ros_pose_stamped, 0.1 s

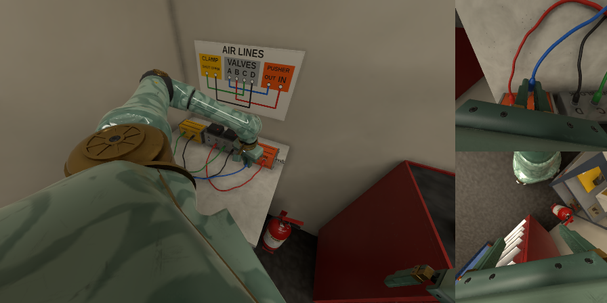R 389 -134 177, 0 0 -100, 0 100 0, 110. L 387 391 77, 12 2 -99, -24 97 -1, 13. Base. Head 59 45. Camera 89 70 576, 37 61 -70, 85 -52 0
right_pose: {position: {x: 0.3889, y: -0.1341, z: 0.1769}, orientation: {x: 0.000, y: -1.000, z: 0.000, w: 0.001}}
right_gripper: {position: 0.1100}
left_pose: {position: {x: 0.3866, y: 0.3914, z: 0.0772}, orientation: {x: -0.122, y: 0.991, z: 0.002, w: 0.061}}
left_gripper: {position: 0.0125}
base: {forward: 0.0000, left: 0.0000, turn_left: 0.000}
head: {pan: 1.024, tilt: 0.781}

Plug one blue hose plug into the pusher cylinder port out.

right_pose: {position: {x: 0.3888, y: -0.1341, z: 0.1769}, orientation: {x: 0.000, y: -1.000, z: 0.000, w: 0.000}}
left_pose: {position: {x: 0.4008, y: 0.4097, z: 0.0637}, orientation: {x: -0.233, y: 0.971, z: 0.015, w: 0.060}}
left_gripper: {position: 0.0004}
base: {forward: -0.0001, left: 0.0000, turn_left: 0.000}
head: {pan: 1.023, tilt: 0.780}
